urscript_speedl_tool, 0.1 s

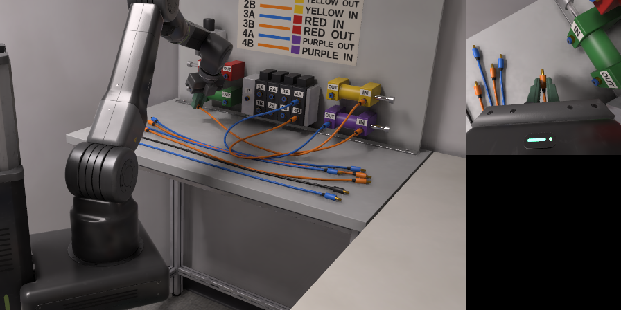R -95 501 1756, -27 87 42, 84 0 55, 12. Base. Camera 565, 1 36 93, 100 -4 0

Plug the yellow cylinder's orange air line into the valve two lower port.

speedl(in_tool([-0.091, 0.046, -0.110, -0.34, 0.01, 0.60]), a=5)
rq_move(254)
set_base([0.000, 0.000, 0.00])
